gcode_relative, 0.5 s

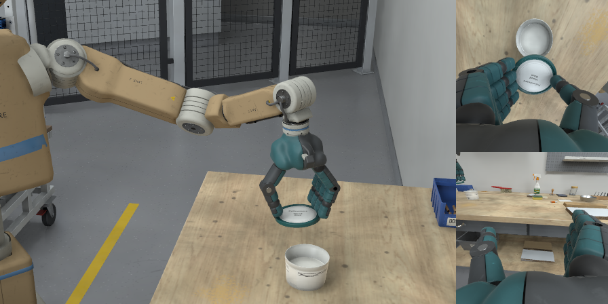R 637 -271 73, 66 75 -7, 75 -66 2, 156, tips 0 -96 181, 43 93 184, 14 93 184, -14 93 184, -43 93 184. L 560 580 159, 8 5 -100, -44 -90 -8, 73, tips 0 54 180, 43 -45 184, 14 -45 184, -14 -45 184, -43 -44 184. Camera 1555 -370 868, -74 55 -39, 59 81 1

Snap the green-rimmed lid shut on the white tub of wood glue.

T1 G91 G1 X-1.2 Y-1.7 Z0.4
T2 G91 G1 X31.1 Y-13.2 Z-3.8 A-3.2 B5.0 C-0.6 S58.1
